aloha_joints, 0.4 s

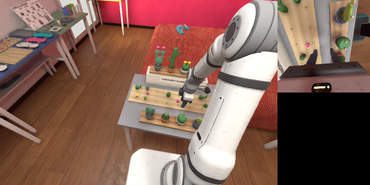R joints 5 23 126 0 31 -93, 474 -38 128, 0 0 -100, -100 5 0, 43. Torso joints 505. Base. Camera -1 162 752, 63 10 -77, 16 -99 0
[0.092, 0.405, 2.192, 0.005, 0.548, -1.618, 0.39, 0.505, 0.000, 0.000, 0.000]

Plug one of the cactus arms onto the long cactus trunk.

[0.218, 0.527, 1.991, -0.003, 0.622, -1.736, 0.39, 0.505, 0.000, 0.000, 0.000]
